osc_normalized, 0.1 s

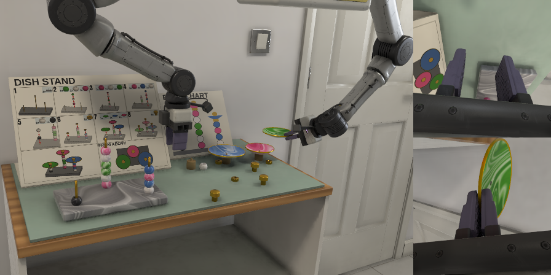R 248 -217 882, 83 31 -46, 43 16 89, 4. L 140 275 937, 0 0 -100, -100 6 0, 41. Base. Camera -898 745 1304, 84 -46 -29, -46 -88 5

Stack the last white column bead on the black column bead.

[0.000, 0.000, 0.000, 0.000, 0.000, 0.000, 0.99, 0.049, -0.128, -0.058, 0.000, 0.000, -0.063, 0.13, 0.000, 0.000, 0.000]
